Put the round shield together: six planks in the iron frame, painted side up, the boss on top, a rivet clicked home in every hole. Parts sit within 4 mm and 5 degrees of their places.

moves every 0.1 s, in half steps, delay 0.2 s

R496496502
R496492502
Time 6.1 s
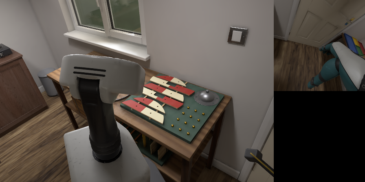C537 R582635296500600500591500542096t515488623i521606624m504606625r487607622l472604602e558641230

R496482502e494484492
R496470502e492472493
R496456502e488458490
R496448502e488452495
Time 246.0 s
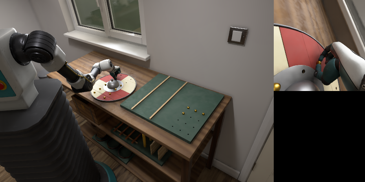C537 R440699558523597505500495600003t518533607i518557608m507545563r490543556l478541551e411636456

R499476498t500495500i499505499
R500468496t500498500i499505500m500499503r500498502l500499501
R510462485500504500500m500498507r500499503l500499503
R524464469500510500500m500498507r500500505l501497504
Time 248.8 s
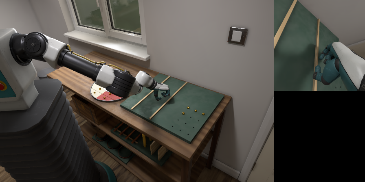C537 R525688468514598484588495547010t518529607i517565608m506544574r490541566l479539559e474599398

R577502418500530500500
R565504427500526500500
R552506440499520498500
R536506458499514498500
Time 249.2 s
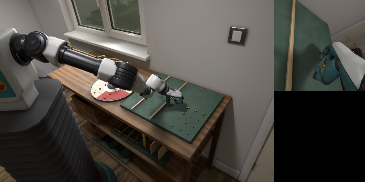C537 R541689452510598482596495528010t518529607i517565608m506544574r490541566l479539559e477593398

R519504476499508498500
hold
hold
R496494502
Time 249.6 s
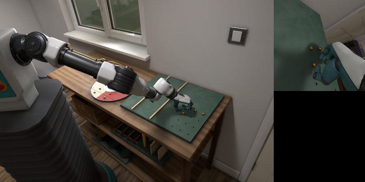C537 R549690443508598481598495518010t518529607i517565608m506544574r490541566l479539559e475597398

hold
R498500501
R496510502
R496518502
R496520502
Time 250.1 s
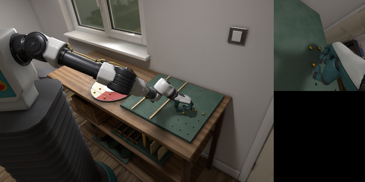C537 R549691442509598480598495517010t518529607i517565608m506544574r490541566l479539559e474598398

R496518500
R496514500500500500500
R496506500
hold
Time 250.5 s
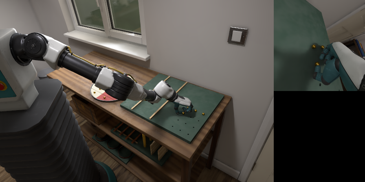C537 R549695443509598480598495517010t518529607i517565608m506544574r490541566l479539559e471605399

R496496502
Rt500505500i501495500
hold
Ri501494500
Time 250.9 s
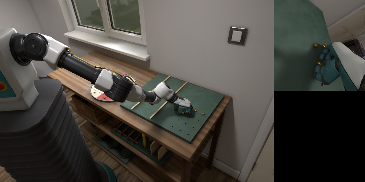C537 R549697442508598480598495517010t518529607i517565608m506544574r490541566l479539559e470607400

Rt500501500i501494500
Rt500497500
Rt500499498i500498498
Rt500504497i500497497m500500497r500500498l500500498
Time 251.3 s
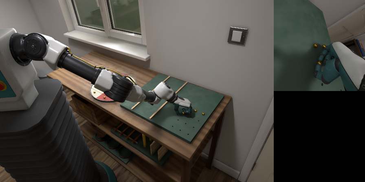C537 R549697443509598480598495517003t518532607i519558609m506544574r490541566l479539559e470607400

Rt501508497i501496497r500500497l501500497
Rt500504499i500498499m500500497
Rt500501499i500498499m500500497r500500497l501501497
Rt500501499m500500497r500500497
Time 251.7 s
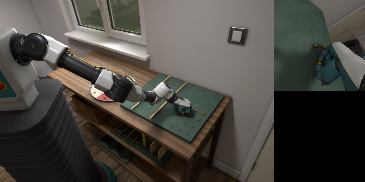C537 R549697443508598480598495517003t518533606i519558607m506544572r490541564l479539558e470607400

Rt500500499m500500497l500500498
R501496502m500500497r500500497l500500498
Rm500500497r499501498
Rt500503499i500497499l500501499
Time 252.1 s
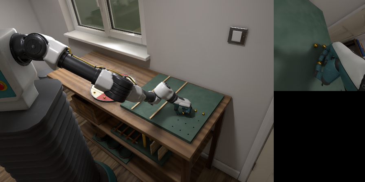C537 R549697443509598480598495517003t518533606i518558608m506544568r490541560l479540554e470607400

Rt500504499i500496499
Rm500501499r500501499l500501499
Rt501505498i501495498m500501498r500501498
R500492500t501506497i501494497l500501498
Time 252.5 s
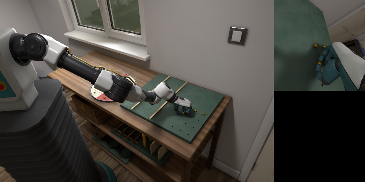C537 R549697443509598480598495517003t518533606i518557608m506544566r490541559l478541553e470608400

R500486500r500501498
R500476500m500500499
R498466501t500507496
R497458511i501494496
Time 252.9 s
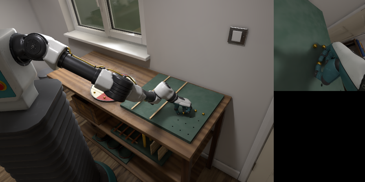C537 R549696443508598480598495517003t518533607i518557608m506545564r490543556l478542551e470607400

R493456529500498500500
R485458553500496500500
R477464576500494500500
R471472595498492501500
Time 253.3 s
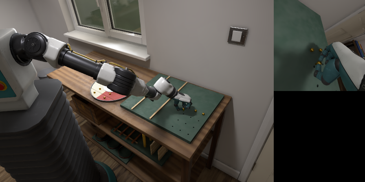C537 R549690446509598481598495518003t518533606i518557608m506545563r490543556l478542551e474599399

R465480609498490501500
R459488615500490500500
R453492616500490500500
R449496613500490500500
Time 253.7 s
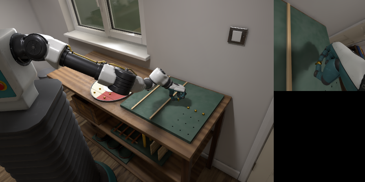C537 R544685464509598481597495523003t518533606i518558608m506545563r490543556l478542551e473603405

R447496612500490500500
R441498611499488498500
R435496607501488497500
R428496604502488499500
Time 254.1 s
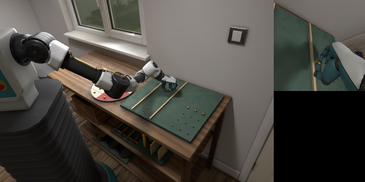C537 R535685486510598481595496529003t518533606i518558608m506545563r490543556l478542551e465617418

R426496599500488500500
R421496594500488500500
R414498589500488500500
R407496586502488499500
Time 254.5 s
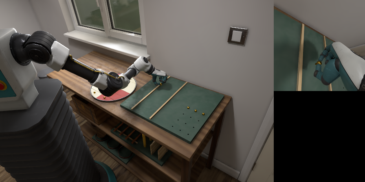C537 R521685506512598482593495537003t518533606i518558608m506545563r490543556l478542551e454625433

R405498580502488499500
R401496573500488500500
R398498568500488500500
R392496562500488500500
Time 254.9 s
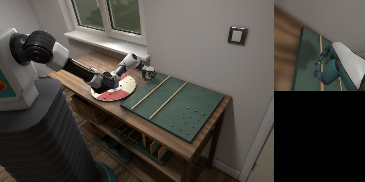C537 R506685521514598484590495544003t518533606i518558608m506545563r490543556l478542551e442630445

R390498557500490500500
R387496551500490500500
R386496545500490500500
R385496539500488500500
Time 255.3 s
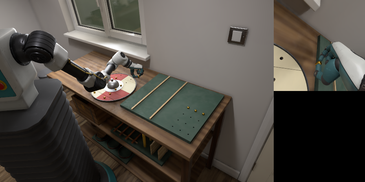C537 R483685535515598484586495551003t518533606i518558608m506545563r490543556l478542551e430633452

R380498535500488500500
R377500529502490499500
R377502525503490501500
R382510520501490502500
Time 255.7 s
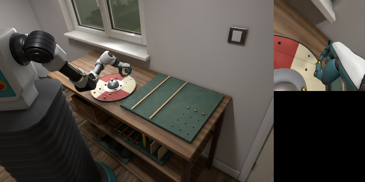C537 R461685542516598485582495557003t518533606i518558608m506545563r490543556l478542551e416635456

R392516514500490500500
R408520510500492500500
R428524505
R454520502
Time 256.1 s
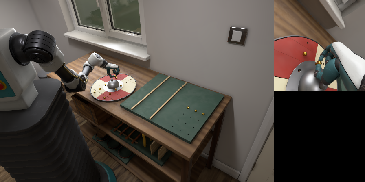C537 R439688546517598487578494562003t518533606i518558608m506545563r490543556l478542551e402636458

R478510501500498500500
hold
hold
R498496496
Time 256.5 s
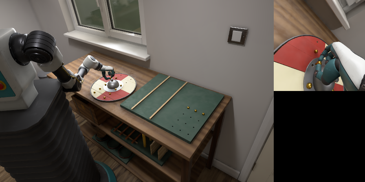C537 R431691547518598487577495564003t518533606i518558608m506545563r490543556l478542551e396635458

R498498496
R497504495497500499500
R496512493496500497500
R497514495
R498514496
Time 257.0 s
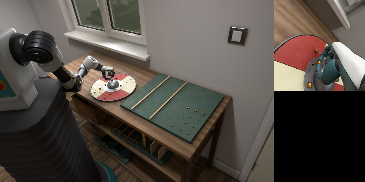C537 R431692547518597486577495564003t518533606i518558608m506545563r490543556l478542551e396635458

R499510498
R499510498
R499510498
R499512498
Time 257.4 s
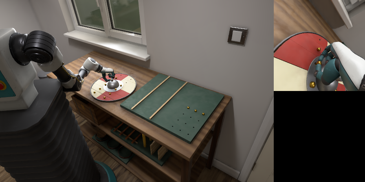C537 R431696546518597486577495564003t518533606i518558608m506545563r490543556l478542551e396635458

R498514496
R499512498
R498510496
hold
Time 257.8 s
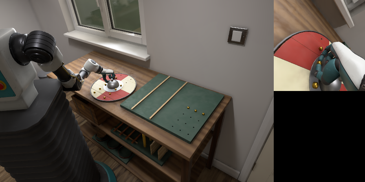C537 R431698546519597486577495564003t518533606i518558608m506545563r490543556l478542551e396635459

R499498498
R499490498
hold
R499490498
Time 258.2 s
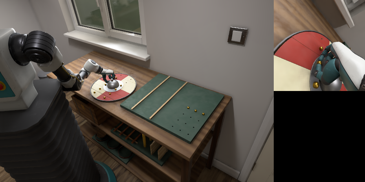C537 R431698546519597486577495564003t518534606i518558608m506545563r490543556l478542551e396634459

hold
hold
R499492498
R499496498
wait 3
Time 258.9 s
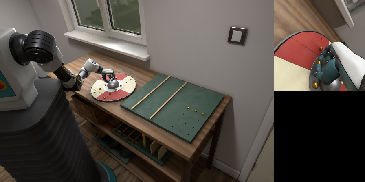C537 R431698546519597485577495564003t518533606i518558608m506545563r490543556l478542551e396635459

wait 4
Rt500504498i501495498
R499492498t500501499i500498499
R499488498t500499500i500501500
R499484498t500496500i500504500
R499474498t499495500i499506500
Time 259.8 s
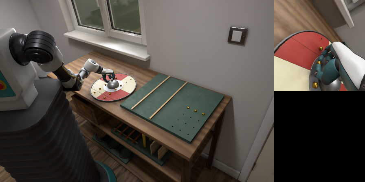C537 R431698546519597486577495564003t518533607i518558608m506545563r490543556l478542551e396635459

R501466497500502500500t500497500i499506500m500499503r500499502l500499501
R515452494500506500500t500499500m500500506r500499504l500500503
R535446488500510500500m500500506l500499503
R562448480500516500500m500500506r500499506l501498506
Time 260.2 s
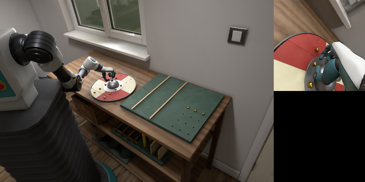C537 R432693546518597486577495564010t518529607i518564608m506544565r490542557l478541552e396635458

R583458474500522500500t499501500m500499505
R603470468500526500500m500500502r500499505l500500503
R613478460500528500500m500500502r500500502l500500502
R616488454499528498500r500500502
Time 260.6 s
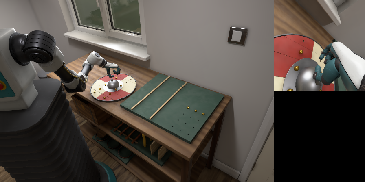C537 R445684542516597484584495554010t518529607i517565608m506544572r490541564l478539558e402636457

R614492450499526498500
R612496447500524500500m500500501
R609494444500522500500
R608496438500522500500
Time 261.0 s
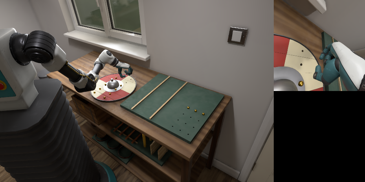C537 R467683534513597481592495538010t517530607i517565608m506544574r490541566l478539559e416635456

R606494435500520500500
R603496429500518500500
R601494426502516499500
R596496421502514499500
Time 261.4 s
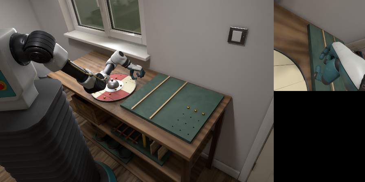C537 R485683524510597480596495526010t517530607i517565608m506543574r490541566l478539559e430633451

R595494420502514499500
R591496415500512500500
R587496413499510498500
R583496408499506498500
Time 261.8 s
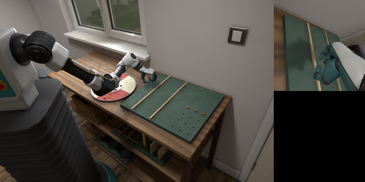C537 R507683508508598480599495515010t517530607i517565608m506543574r490541566l478539559e444630441

R579494406500504500500
R576494400
R572496398502502499500
R569496395502500499500
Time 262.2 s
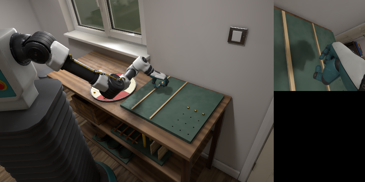C537 R524683490507597479599495511010t517530607i517565608m506543574r490541566l478539559e457624427

R565496393
R561496393500496500500
R556500393500494500500
R549502397500494500500
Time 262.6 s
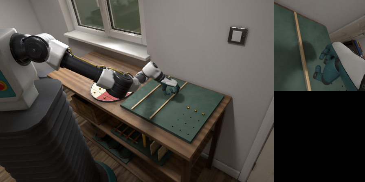C537 R537683470507598480599495511010t517530607i517565608m506543574r490541566l478539559e469611411

R542504405500494500500
R532506424
R520506444500496500500
R508504468
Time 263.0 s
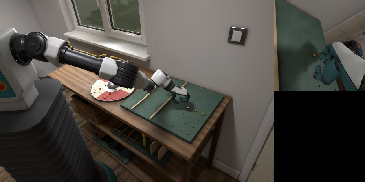C537 R547684451508598480599495516010t517530607i517565608m506543574r490541566l478539559e477593402

hold
hold
hold
hold
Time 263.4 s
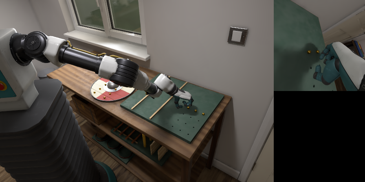C537 R550686445508598481598495517010t517530607i517565608m506543574r490541566l478539559e478591400

hold
hold
hold
R495494498
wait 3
B500497500
B501489500
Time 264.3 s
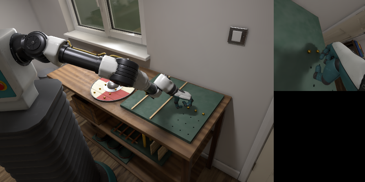C537 R549686445508598481598495517010t517530607i517565608m506543574r490541566l478539559e478590400

B501479500
B501471500
R505502502 B501468500
B502469500
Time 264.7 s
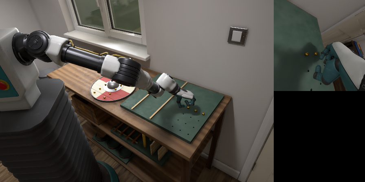C537 R554685445509598480598495517010t517530607i517565608m506543574r490541566l478539559e482591400

B502476500
B501486500
hold
hold
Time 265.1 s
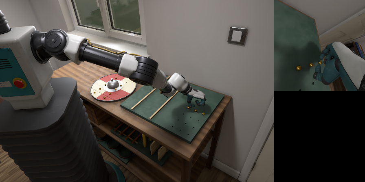C537 R568687446508598481599495517010t517530607i517565608m506543574r490541566l478539559e495590401

hold
hold
hold
hold
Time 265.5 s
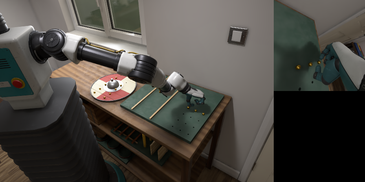C537 R566685446509598480598495517010t517530607i517565608m506543574r490541566l478539559e496589401

hold
hold
hold
hold
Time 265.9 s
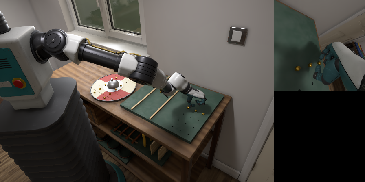C537 R567686446508598481598495517010t517530607i517565608m506543574r490541566l478539559e496590401

R496496500
R497502499
R497508499
R498516501
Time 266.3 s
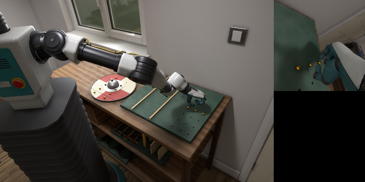C537 R567686446508598481598495517010t517530607i517565608m506543574r490541566l478539559e496590401

R496520502
R495516503
hold
hold
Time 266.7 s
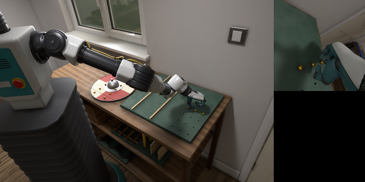C537 R567690446508598480598495517010t517530607i517565608m506543574r490541566l478539559e493598400

hold
R500504500
R502514499
R499522498
R497522499
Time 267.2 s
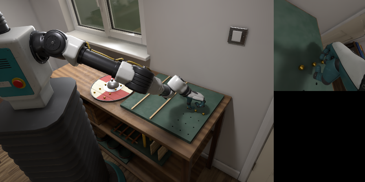C537 R567691446508598480598495517010t517530607i517565608m506543574r490541566l478539559e491601401

R496516500
R496510502
hold
hold
